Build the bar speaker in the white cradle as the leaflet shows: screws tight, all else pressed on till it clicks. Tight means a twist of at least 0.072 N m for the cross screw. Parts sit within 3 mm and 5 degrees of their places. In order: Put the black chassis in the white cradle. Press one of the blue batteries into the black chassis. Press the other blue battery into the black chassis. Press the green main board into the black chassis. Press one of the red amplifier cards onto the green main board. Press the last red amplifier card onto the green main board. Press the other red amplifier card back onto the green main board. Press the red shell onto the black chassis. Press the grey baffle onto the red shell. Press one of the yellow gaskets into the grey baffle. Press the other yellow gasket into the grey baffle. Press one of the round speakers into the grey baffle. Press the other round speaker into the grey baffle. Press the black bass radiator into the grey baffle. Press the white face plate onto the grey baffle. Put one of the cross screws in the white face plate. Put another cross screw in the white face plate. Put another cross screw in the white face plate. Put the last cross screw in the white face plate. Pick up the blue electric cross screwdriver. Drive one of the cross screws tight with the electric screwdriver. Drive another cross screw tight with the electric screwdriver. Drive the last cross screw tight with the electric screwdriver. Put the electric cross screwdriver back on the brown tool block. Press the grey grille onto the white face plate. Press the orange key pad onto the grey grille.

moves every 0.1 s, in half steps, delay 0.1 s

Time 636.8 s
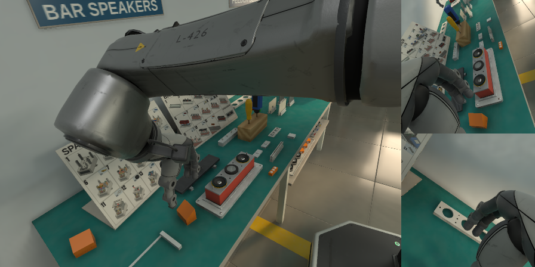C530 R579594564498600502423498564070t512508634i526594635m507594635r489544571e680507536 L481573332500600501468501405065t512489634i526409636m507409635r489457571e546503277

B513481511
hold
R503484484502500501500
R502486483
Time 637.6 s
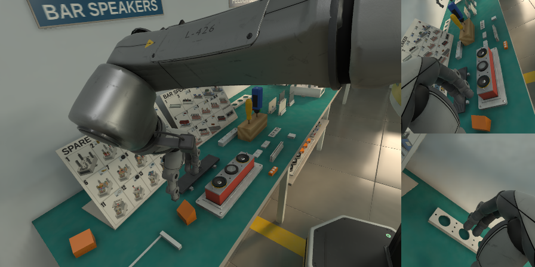C530 R575595570499600501422498563070t512508634i526594635m507594635r489544571e677507542 L481572336500600500470500405065t512489634i526409636m507409635r489457571e548503280

hold
hold
hold
R500504500 L502502501
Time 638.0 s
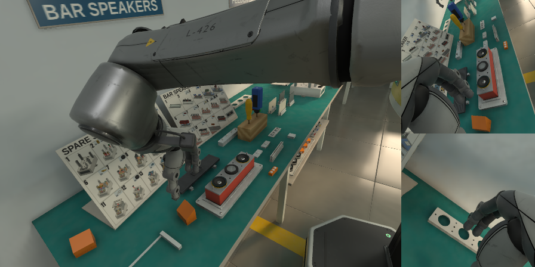C530 R575594569498600501422498563070t512508634i526594635m507594635r489544571e677507542 L481572335500600500470500405065t512489634i526409636m507409635r489457571e548503280

R502516501e494518500 L502514501e496518505
R503532500e496536502 L503532500e496536505
R503544500e494546500 L501544498e496546505
R501548498e493548502 L501548498e493548505
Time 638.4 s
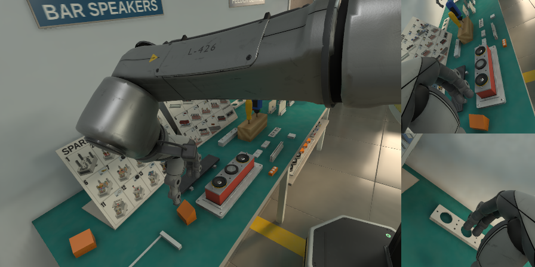C530 R575601569498600501422498563070t512508634i526594635m507594635r489544571e677513542 L481579336500600500470500405065t512489634i526409636m507409635r489457571e548509280

R501546498e493546502 L503546500e495546503
R501536498e494540500 L503536500e496540505
R503520500e498530499 L503520500e497532503
hold
